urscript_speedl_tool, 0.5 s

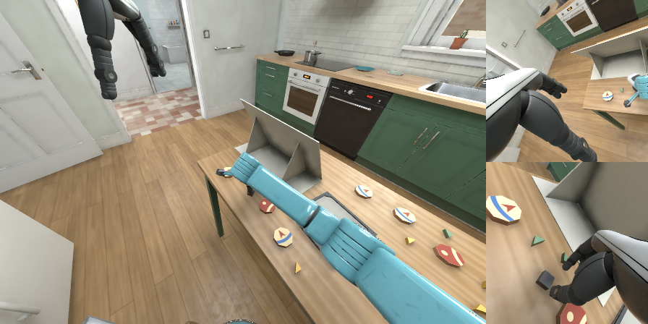R 42 493 407, 0 100 0, 45 0 89, 19, tips 15 23 125, 16 71 125, 7 44 74. L -169 73 284, 0 100 0, -19 0 -98, 96, tips 15 12 123, 21 -106 124, 4 -106 125. Base. Camera 541, 0 67 75, 100 0 0

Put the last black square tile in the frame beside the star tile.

speedl(in_tool([0.004, 0.001, 0.003, 0.00, 0.00, 0.01]), a=5) # right
rq_move(206) # right
set_thumb([0.000, 0.000, 0.000]) # right
set_index([0.000, 0.000, 0.000]) # right
set_middle([0.000, 0.000, 0.000]) # right
speedl(in_tool([0.000, 0.000, 0.000, 0.00, 0.00, 0.00]), a=5) # left
rq_move(0) # left
set_thumb([0.000, 0.000, 0.000]) # left
set_index([0.000, 0.000, 0.000]) # left
set_middle([0.000, 0.000, 0.000]) # left
set_base([0.000, 0.000, 0.000])
